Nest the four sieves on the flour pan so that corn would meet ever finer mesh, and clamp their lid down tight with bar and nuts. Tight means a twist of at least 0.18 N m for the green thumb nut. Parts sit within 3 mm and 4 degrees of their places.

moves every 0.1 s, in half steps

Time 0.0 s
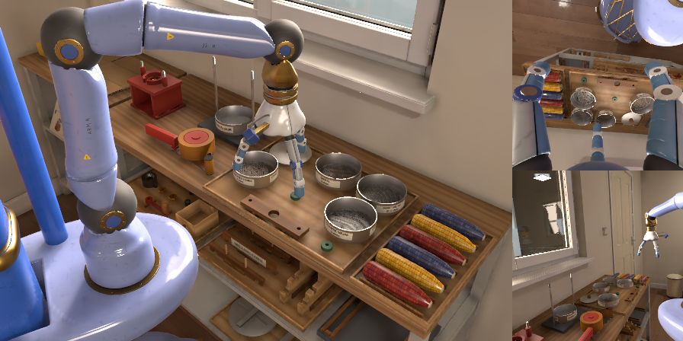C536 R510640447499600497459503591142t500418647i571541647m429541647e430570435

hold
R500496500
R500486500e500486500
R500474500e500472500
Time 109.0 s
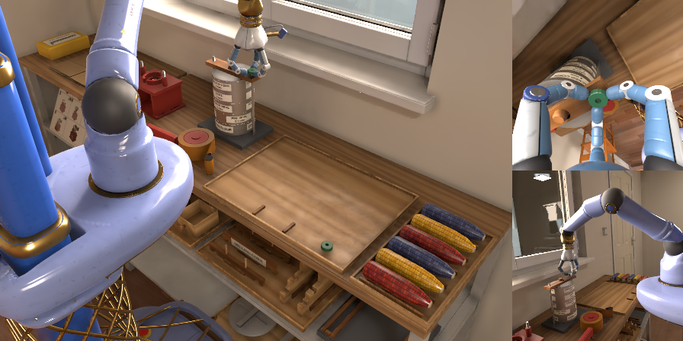C536 R496656582501600504478504403028t500477631i519511631m482510631e431570537

R500500500502394499500t500494501i506503500m494504501e515484487
R500498500502386499500i506503501m494504502
R500498500501386497500t500498501i503502501
R502498499501386497500i501501501
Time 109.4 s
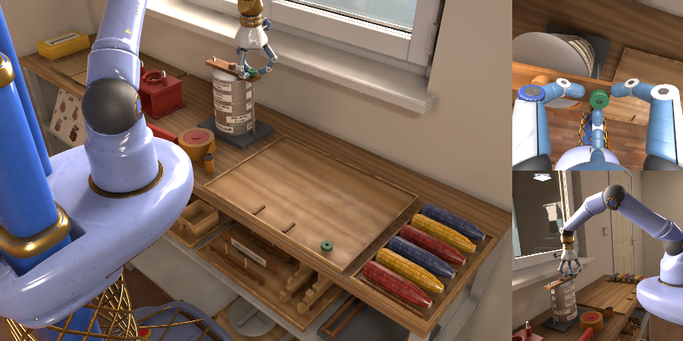C536 R495655583499600504560504420041t500471632i525514632m476514632e435566534

R502498499502386499500t500500501
R502498499502384499500
R500500500502384499500e520488486
R500500500502386499500
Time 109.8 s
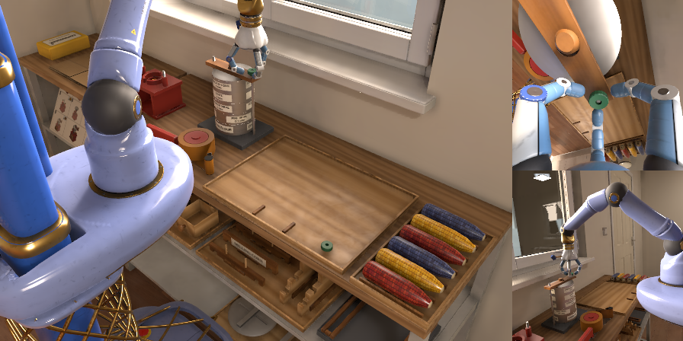C536 R495655583497600503600504497041t500471633i525514632m476514632e440562530

R501498502501386497500
R500498500501386497500
R499500498500386500500
R502500499500386500500
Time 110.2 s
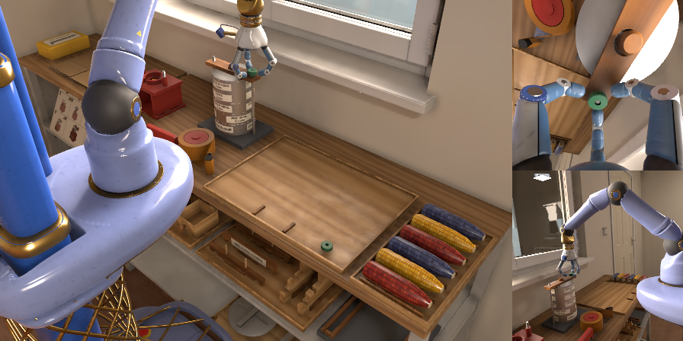C536 R495655583496600500566502575041t500471633i525514632m476514632e446560526

R503498501502384499500
R500498500502384499500e520494486
R499500498502386499500
R499500498502386499500
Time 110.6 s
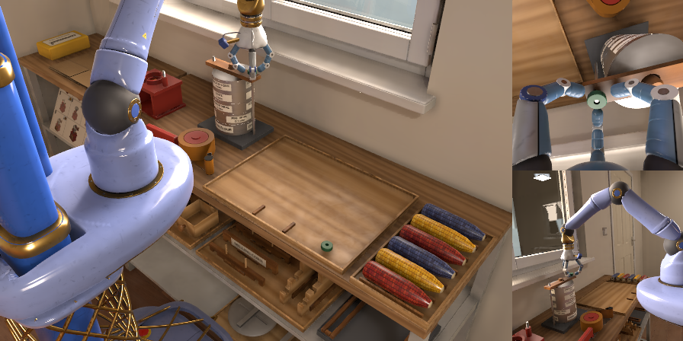C536 R495655582497600499494501600041t500471633i525514632m476514632e451558523

R499498498501384497500
R500498500501386497500
R498500501502386499500
R500500500502386499500
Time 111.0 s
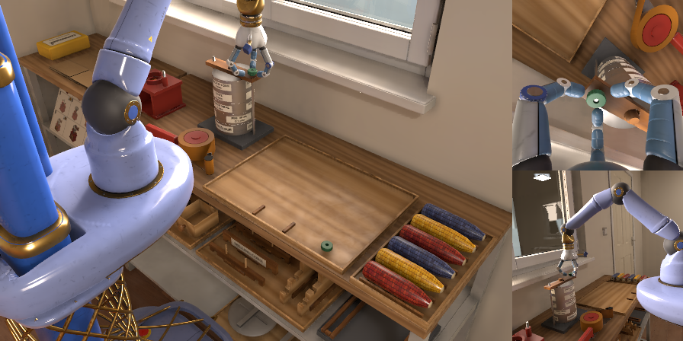C536 R495655582500600499413501549041t500471633i525514632m476514632e457557519

R499500498501386497500e519500489
R500500500501386497500e518500490
R500500500502384499500e521502488
R502498499500386500500
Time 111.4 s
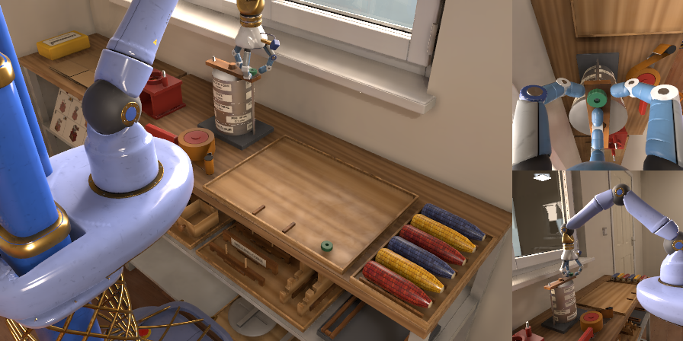C536 R495655582502600501407502463041t500471633i525514632m476514632e461557517

R500498500502394499500
R500500500502434499500
hold
R500500500500498500500
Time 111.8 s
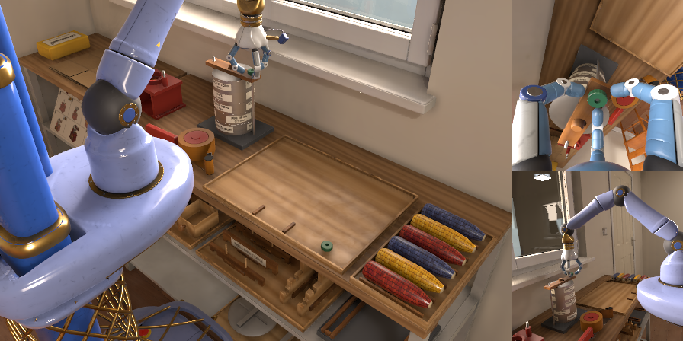C536 R496655582502600502429503429041t500471633i525514632m476514633e465558515

hold
Rt500503500i498499500m502499500
R499498498500504500500t500509500i493496500m507496500
R499498498500510500500t500512500i490494500m510494500
R500500500500520500500t500510500i490494500m510494500
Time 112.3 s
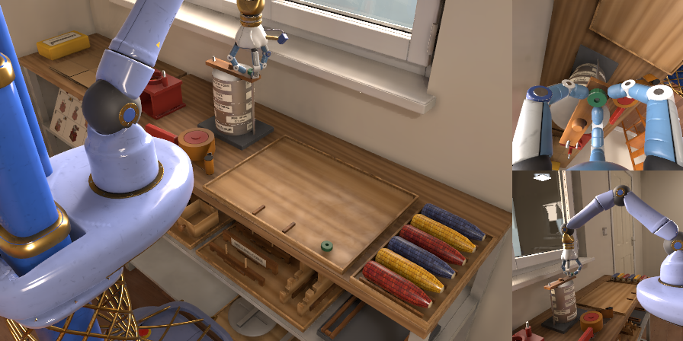C536 R496655582502600502427503432028t500479633i520511633m481511633e464557515

R500500500500530500500t500497499i495497500m504498500
R499500498498546501500t500501496i495497495m505497495
R499502498498564501500t500507493i488494490m511493490
R500502500498588501500t500512492i485493487m514491487
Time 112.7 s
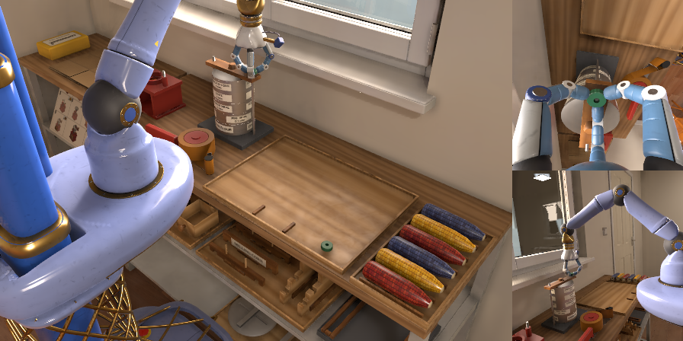C536 R495655582502600501408502461023t500479631i517508631m485509631e462557516

R500500500499606503500t500511494i486494489m513491489
R500498500499612503500t500510495i486494490m513491490
R499498498498614501500
R499498498498616501500e469500519
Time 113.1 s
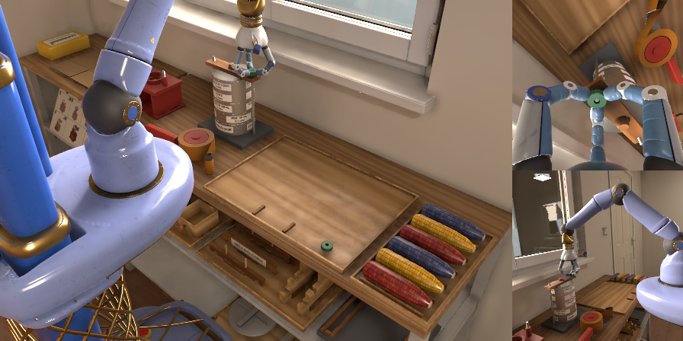C536 R495656582501600499410501544022t500480631i516508631m485509631e458557519

R499498498498616501500
R499498498498614501500
R499498498499614503500
R498498497499614503500
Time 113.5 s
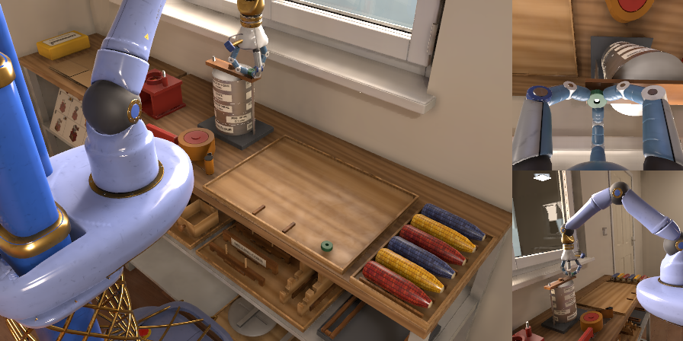C536 R495656583498600499477501597022t500480631i516508631m485510631e452558522

R496498498498614504500m512490490
R496498498498616504500
R496498498498616501500e471508518
R496498498498614501500e469508519
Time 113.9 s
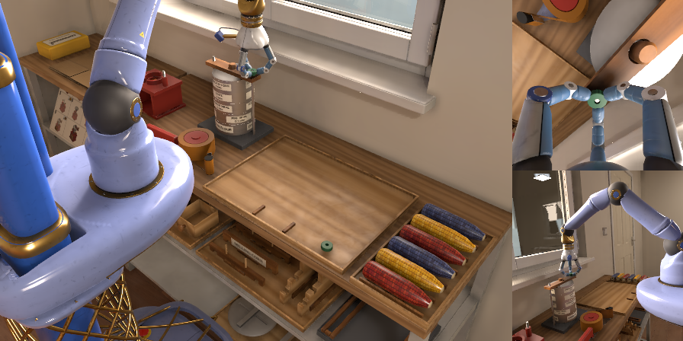C536 R496656583497600500561502579022t500480631i516509631m484510631e447559526

R494498499499614503500e474508518
R497498499499614503500e474510515
R496496501498614501500
R496496501498616501500
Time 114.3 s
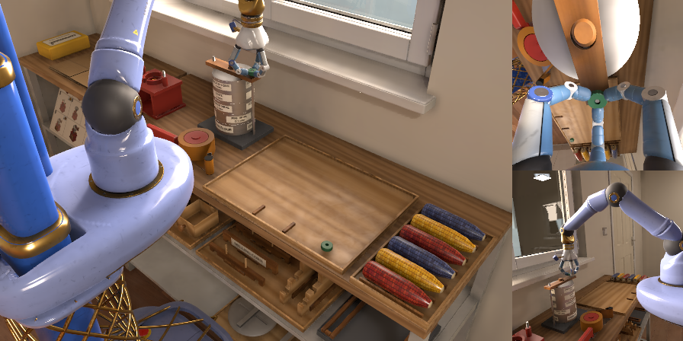C536 R496656583496600503600504502021t500481631i516509631m484509631e441562530

R496498501501616502500i487492490m513489490
R496498501500614500500
R496498501498614501500
R496498501498614501500e474520518
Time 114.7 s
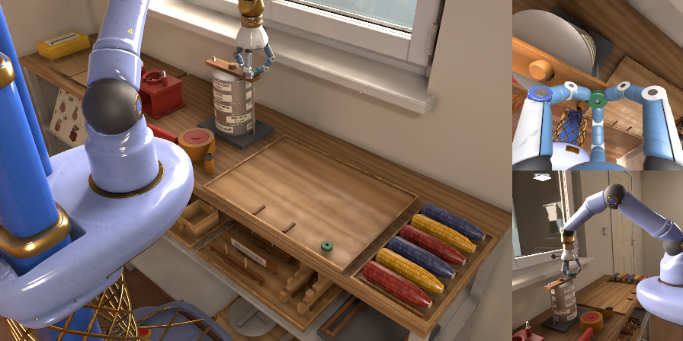C536 R496656582499600505565504424021t500481631i516509631m484509631e437565533

R496498501498614501500e472522519
R496498501498614501500e476522519
R496498501499616503500e478522518
R497498502498616501500
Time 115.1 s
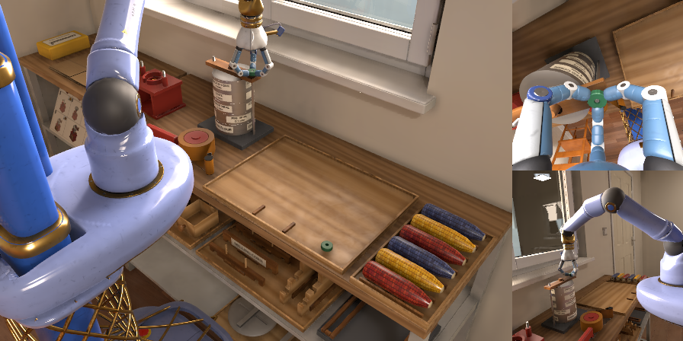C536 R496656582501600504482504402021t500480631i516508631m485509631e432570537

R497498502498606501500
R498498501500566500500t500508495m511489489
R498498501
hold
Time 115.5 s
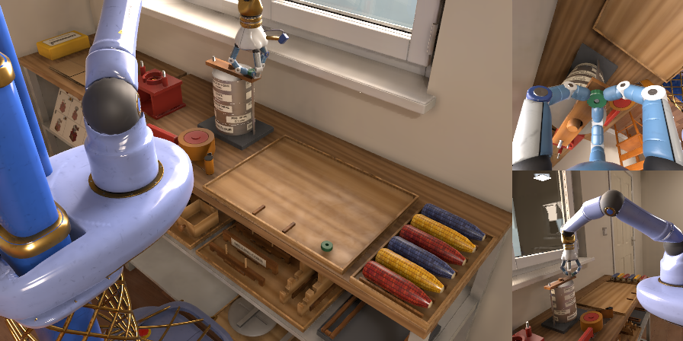C536 R496656582503600503435504424021t500480631i516508631m485509631e429573539

hold
R498496501t500505498i493496495m506494495
R498494501t500500501i499500500m501500500
Rt500499500i501500500m499500500
R500494500t500498500i501500500m499501500
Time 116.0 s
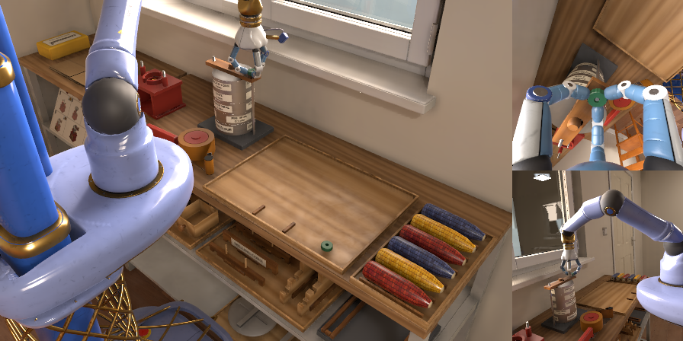C536 R496655582503600503435504424024t500479632i518509632m484510632e429572539

R500494500t500498499i501501499m498500499
R500490500t500498499i501501499m498501499
R501470497t500493500i506505499m492504500
R505452489i506505501
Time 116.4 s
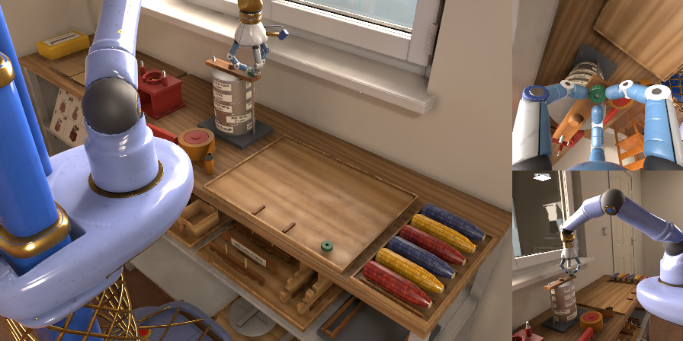C536 R496652582502600502436503423031t500475631i520511631m481511631e429571538

R517458457500492500500m494504501
R528478425498478501500t500499501m497502501
R536498407498448501500
R538514403498418501500e528462466
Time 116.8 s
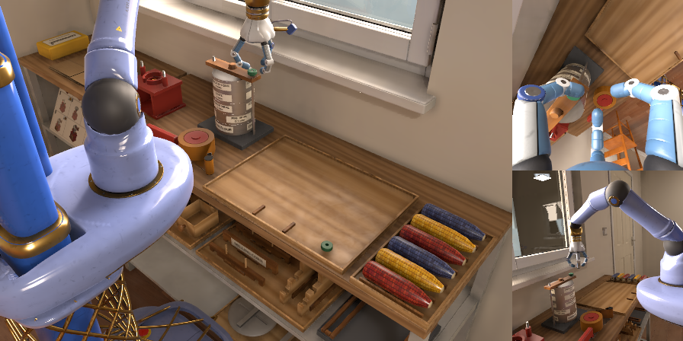C536 R501646567502600503453503412042t500471632i525514632m475514632e432562531

R535524406500404500500e532466466
R532528410499398498500
R531530411499394498500
R530534414499394498500
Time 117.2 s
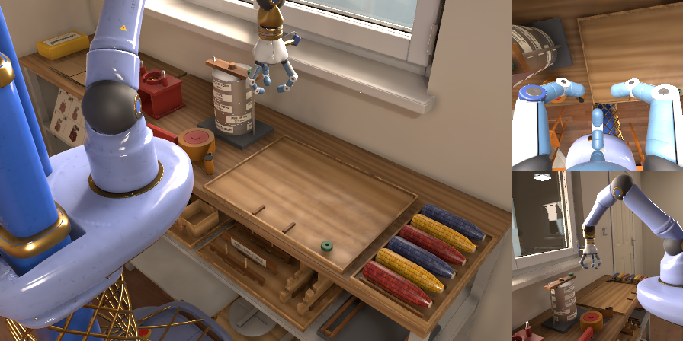C536 R509653547499600503528503404042t500471633i525515632m475514632e440555523

R530536416499394498500
R530534416500394500500
R530534414500394500500
R529536412500394500500
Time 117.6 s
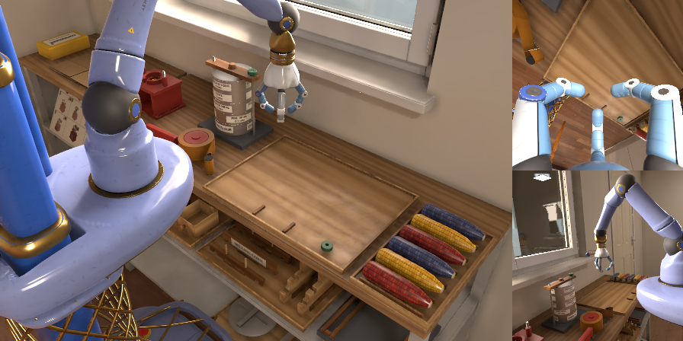C536 R515661529497600502589503455042t500471633i525515632m475514632e452550513

R529536415500394500500
R528536417500396500500
R528538413500396500500
R529536412502394499500e552504452
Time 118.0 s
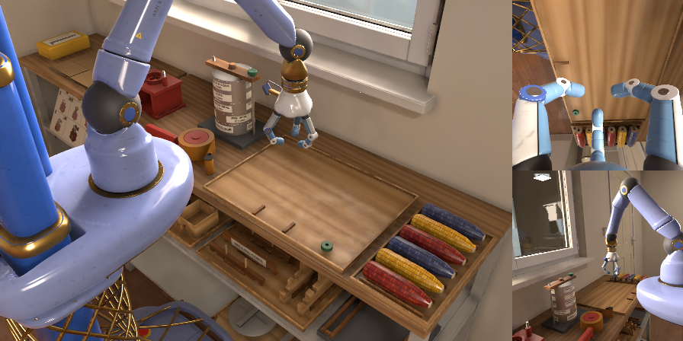C536 R522670510496600500594503534042t500471633i525515632m475514632e465550502

R529536412502394499500e553508449
R529536415500394500500e555510443
R530536416500396500500
R530536416500396500500
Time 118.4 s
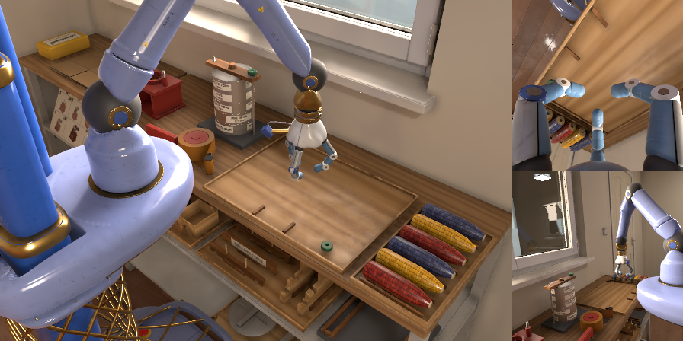C536 R527677493497600498549503587042t500471633i525515632m475514632e477552490

R532536412500398500500
R534536411500408500500
R533540414501436497500
R528544420501466497500
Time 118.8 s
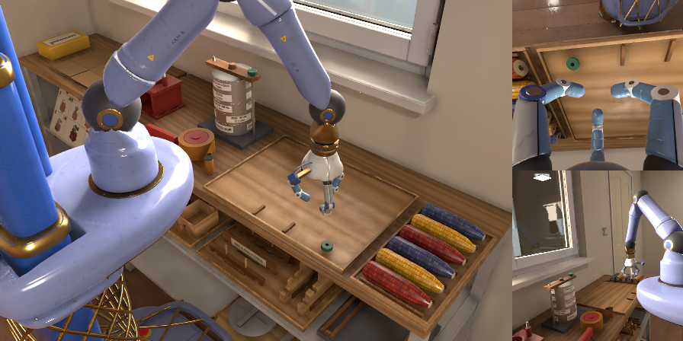C536 R535687471499600497475502597042t500471633i525515632m475514632e488558473

R522550436500486500500
R515552455
R509546474
R504536488
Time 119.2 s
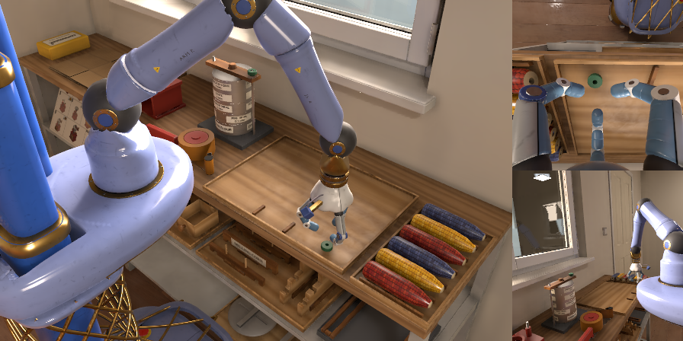C536 R539698460498600497469502595042t500471633i525515632m475514632e496567466

R502520496
R500506500
hold
hold
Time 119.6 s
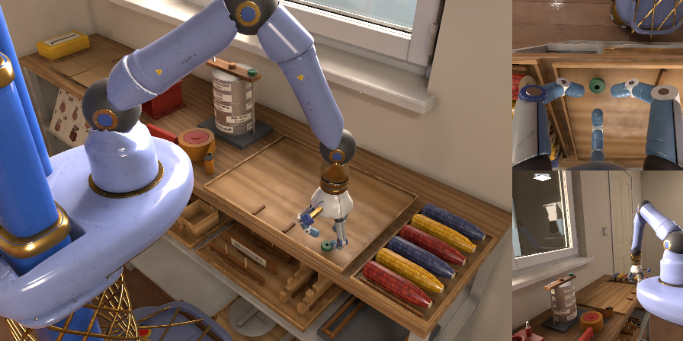C536 R539700460499600497469502595042t500471633i525515632m475514632e498568465

R497518499
R495536496
R498538497
R499528498
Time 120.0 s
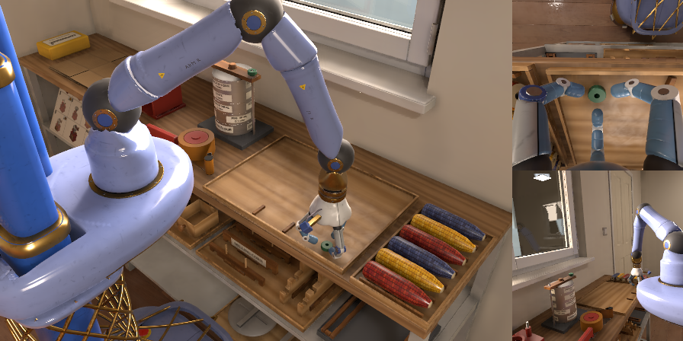C536 R539706459499600497469502595042t500471633i525515632m475514632e500573464

R499514498
hold
R500500500
hold
Rt500504500i498499500m502499500
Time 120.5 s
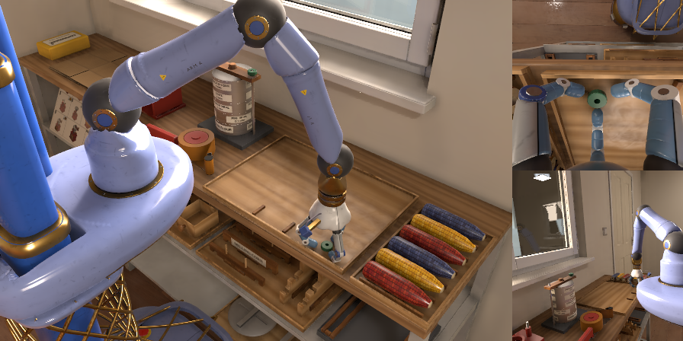C536 R539708459499600497469502595042t500471633i525515632m475514632e501574464

Rt500506500i493496500m507496500
Rt500506500i491495500m509495500
Ri496498500m504498500
Rt500502500i496498500m504498500
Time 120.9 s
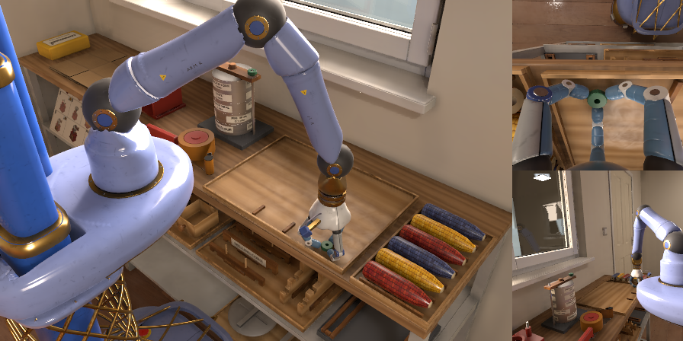C536 R539708459499600497469502595026t500478633i518510633m482510633e501574464

Rt500502500
Rt500503500
Rt500502499i496498498m504498498
Rt500508495i488493492m512493492
Rt500512491i482489486m518490486
Rt500511493i485491489m515491489
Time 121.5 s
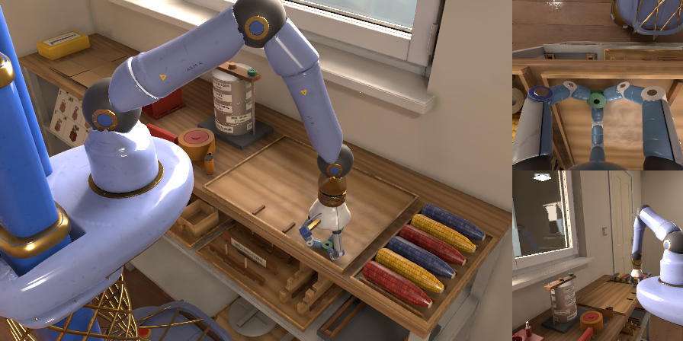C536 R539708459499600497469502595021t500480632i515509631m484509631e501574464

Rt500509494i487493491m513493491
Rt500507496i489494493m512494493
Rm511494493
Rt500506497i490494494m510495494
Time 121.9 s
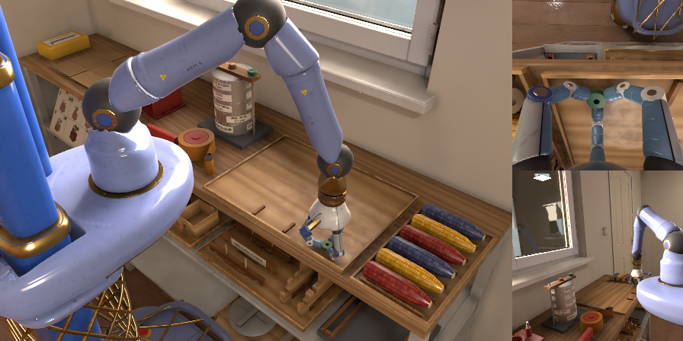C536 R539708459499600497469502595021t500480632i515509631m484509631e501574464

R500496500i491495495m509495495
R500478500t500506497
R498456504t500505497i492496495m508496495
R489440522500496500500m508496495
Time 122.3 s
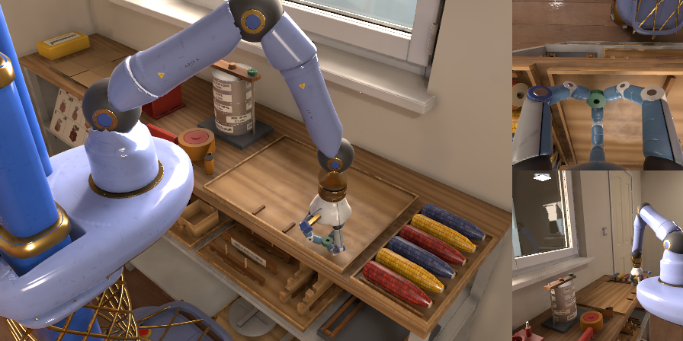C536 R538703459499600497469503595022t500480632i516509632m484509632e499570465

R478434546500490500500
R469442568500478500500t500505497e457448544
R458452580500466500500i493496495
R456454584498458501500
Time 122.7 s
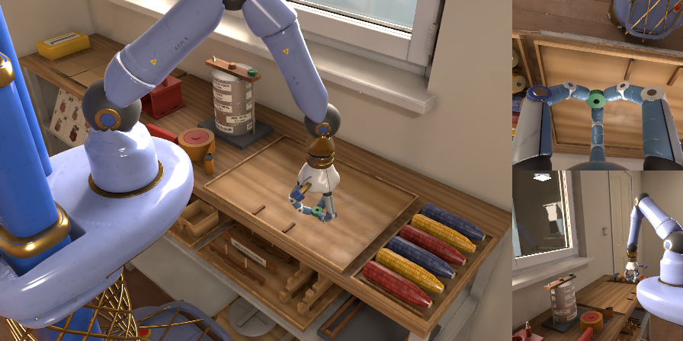C536 R532691473501600497454503589022t500479632i516509632m484509632e489558473

R456452584499456503500
R457454586501454502500
R459456584501454502500t500506497i491496495
R459454584501454502500m508495495
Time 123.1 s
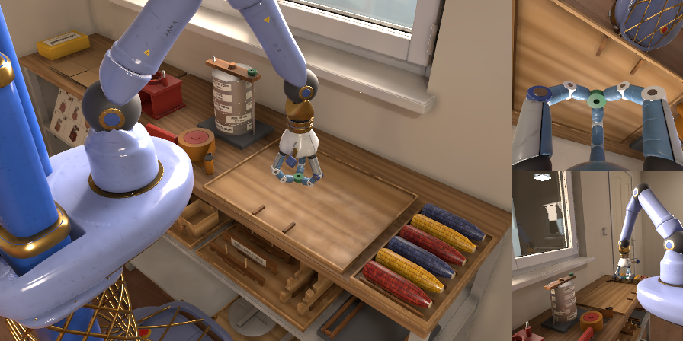C536 R523681489501600497429503571022t500479632i516509632m484509632e478550480

R460452586501454502500
R461450585498454501500
R461452585498454501500
R463454584501454502500
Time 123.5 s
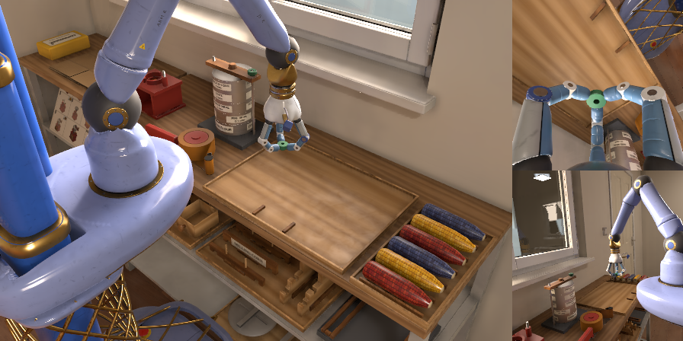C536 R513669510503600496407504537022t500479632i516509632m484509632e468544484

R465456583501456502500
R462456582501456502500
R459454582501454502500
R460450583501454502500
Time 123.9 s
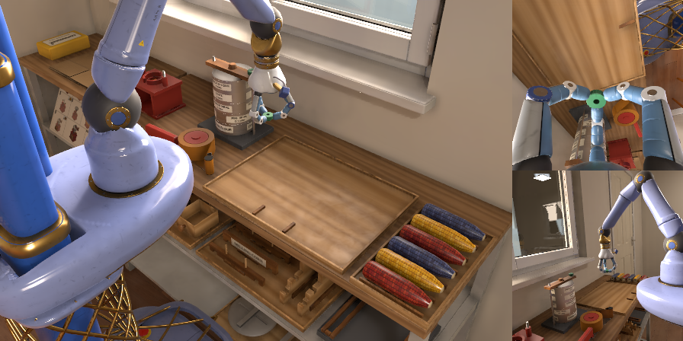C536 R504659529503600498400503502022t500479632i516509631m484509632e462542486

R461452585501454502500
R461454588501454502500
R459456589501454502500
R455460589500454500500
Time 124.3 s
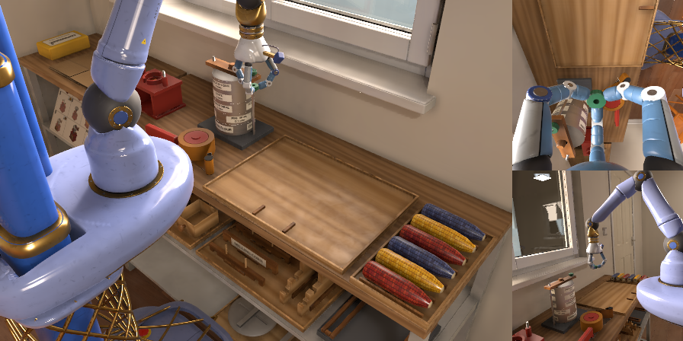C536 R497650546503600499404503472022t500479632i515509631m484509632e459542490

R454464592500454500500e496512537
R455474594501454502500
R454486595501456502500
R455494594501456502500
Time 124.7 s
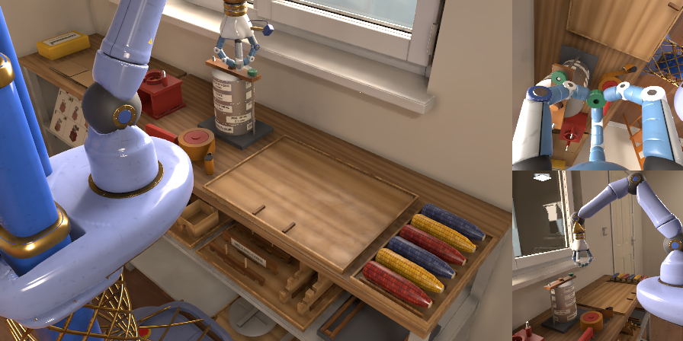C536 R485643569503600499423502437022t500479632i515509631m484509632e460546500

R455498594500454500500
R454500595502458499500
R454500595503466501500i493495495m508496495
R453500591503478501500
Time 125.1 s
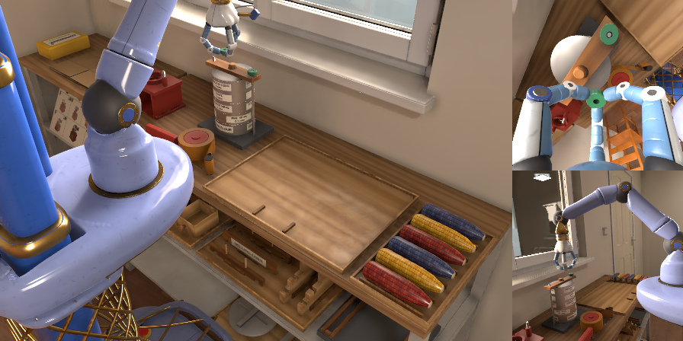C536 R475642590503600500446502416022t500479632i516509631m484509632e462556514

R456502584502490499500
R465504573
R472508558
R484514537503500501500
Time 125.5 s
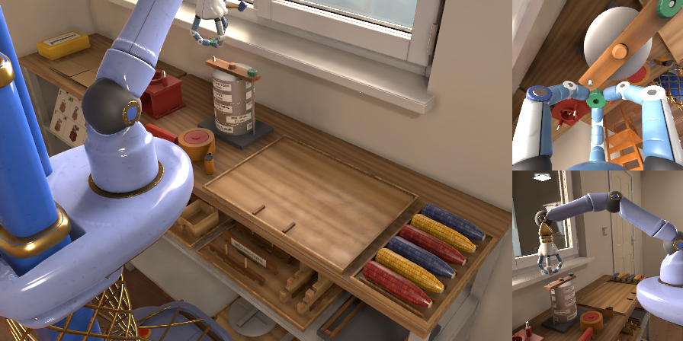C536 R467643606503600500450502413022t500479632i516508631m484509632e459567528

R491520518
R497514507
hold
hold
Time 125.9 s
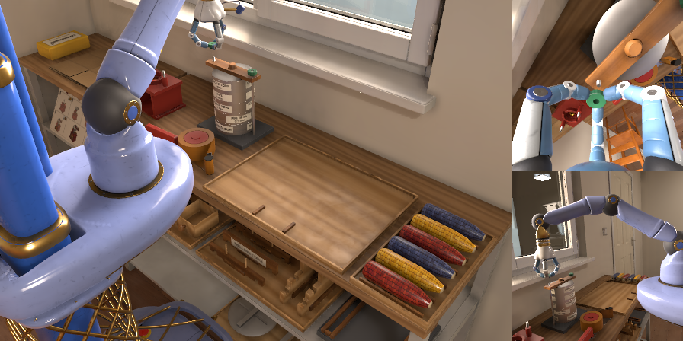C536 R466646609503600501451502413022t500479632i516508631m484509632e458569530

hold
R499502498
R501506497
R503508498
